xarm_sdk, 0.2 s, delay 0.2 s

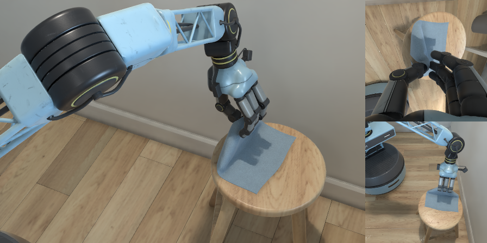R 840 113 548, 17 -26 -95, 53 -79 31, 0, tips 0 -5 175, 30 19 178, 0 15 181, -30 19 178. Camera 421 -649 1480, 22 64 -73, 94 -35 -3
arm.set_servo_cartesian([839.8, 112.9, 547.7, 161.9, 0.2, 34.1])
arm.set_gripper_position(0)
arm.move_thumb(0.0, -5.0, 174.5)
arm.move_index(30.3, 18.9, 177.8)
arm.move_middle(0.0, 14.9, 181.2)
arm.move_ring(-30.3, 18.8, 177.7)

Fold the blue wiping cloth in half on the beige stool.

arm.set_servo_cartesian([841.7, 110.6, 547.3, 163.6, 0.0, 34.1])
arm.move_thumb(0.0, 15.9, 162.1)
arm.move_index(30.3, 18.1, 177.9)
arm.move_middle(0.0, -9.7, 170.9)
arm.move_ring(-30.3, 17.9, 177.8)
